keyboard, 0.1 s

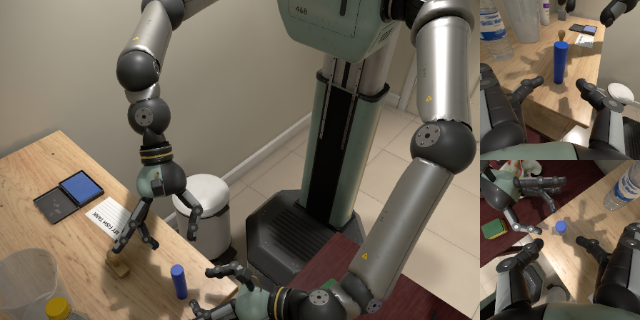R -135 614 441, 14 82 -56, -97 0 -25, 53, tips 0 -36 145, 23 99 132, 0 34 147, -23 99 132. L -74 701 381, -88 31 35, 37 0 93, 52, tips 0 36 145, 23 -102 130, 0 -34 146, -23 -102 130. Camera 760, -1 68 73, 100 1 0

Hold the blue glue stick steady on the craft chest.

R> x1 L> w1
